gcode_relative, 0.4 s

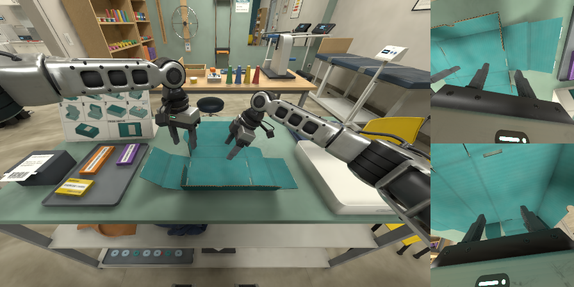R 531 -52 82, 0 44 -90, -100 -2 0, 76. L 484 99 151, -1 -4 -100, 39 92 -4, 56. Base. Head 0 40. Camera 125 0 448, 77 0 -64, 0 -100 0

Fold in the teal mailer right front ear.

T1 G91 G1 X-73.9 Y-40.4 Z16.0 A-8.9 B-0.9 C-0.4 S75.5
T2 G91 G1 X-0.3 Y-27.6 Z-17.5 A1.5 B-0.4 C-26.0 S95.7
